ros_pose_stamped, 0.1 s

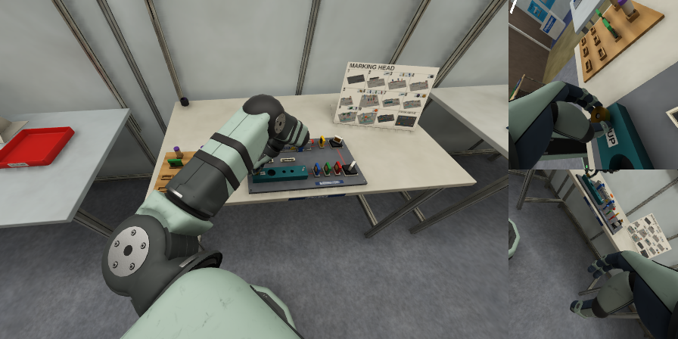R 322 -485 182, 0 0 -100, 57 82 0, 51, tips 12 8 104, 20 71 105, 5 71 105, -8 34 56. L 466 339 62, 0 0 -100, 87 -49 0, 21, tips 15 -22 104, 20 -55 106, 5 -55 105, -8 -34 50. Base. Head 40 52. Camera 112 47 654, 47 40 -78, 64 -76 0
right_pose: {position: {x: 0.3221, y: -0.4852, z: 0.1820}, orientation: {x: 0.302, y: 0.953, z: 0.001, w: 0.001}}
right_gripper: {position: 0.0506}
right_thumb: {thumb_x: 0.0123, thumb_y: 0.0076, thumb_z: 0.1044}
right_index: {index_x: 0.0201, index_y: 0.0708, index_z: 0.1053}
right_middle: {middle_x: 0.0050, middle_y: 0.0709, middle_z: 0.1053}
right_ring: {ring_x: -0.0082, ring_y: 0.0339, ring_z: 0.0556}
left_pose: {position: {x: 0.4658, y: 0.3388, z: 0.0620}, orientation: {x: -0.863, y: -0.504, z: 0.001, w: 0.002}}
left_gripper: {position: 0.0209}
left_thumb: {thumb_x: 0.0149, thumb_y: -0.0219, thumb_z: 0.1044}
left_index: {index_x: 0.0199, index_y: -0.0555, index_z: 0.1056}
left_middle: {middle_x: 0.0051, middle_y: -0.0553, middle_z: 0.1053}
left_ring: {ring_x: -0.0082, ring_y: -0.0339, ring_z: 0.0503}
base: {forward: 0.0000, left: 0.0000, turn_left: 0.000}
head: {pan: 0.700, tilt: 0.901}

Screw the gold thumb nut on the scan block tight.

right_pose: {position: {x: 0.3222, y: -0.4850, z: 0.1822}, orientation: {x: 0.302, y: 0.953, z: 0.000, w: 0.002}}
right_gripper: {position: 0.0511}
right_thumb: {thumb_x: 0.0124, thumb_y: 0.0068, thumb_z: 0.1045}
right_index: {index_x: 0.0202, index_y: 0.0709, index_z: 0.1053}
right_middle: {middle_x: 0.0050, middle_y: 0.0711, middle_z: 0.1053}
right_ring: {ring_x: -0.0082, ring_y: 0.0338, ring_z: 0.0557}
left_pose: {position: {x: 0.4661, y: 0.3390, z: 0.0613}, orientation: {x: -0.964, y: -0.267, z: 0.001, w: 0.003}}
left_gripper: {position: 0.0060}
left_thumb: {thumb_x: 0.0145, thumb_y: -0.0450, thumb_z: 0.0962}
left_index: {index_x: 0.0181, index_y: -0.0427, index_z: 0.1016}
left_middle: {middle_x: 0.0047, middle_y: -0.0430, middle_z: 0.1005}
left_ring: {ring_x: -0.0082, ring_y: -0.0339, ring_z: 0.0492}
base: {forward: 0.0002, left: 0.0000, turn_left: 0.000}
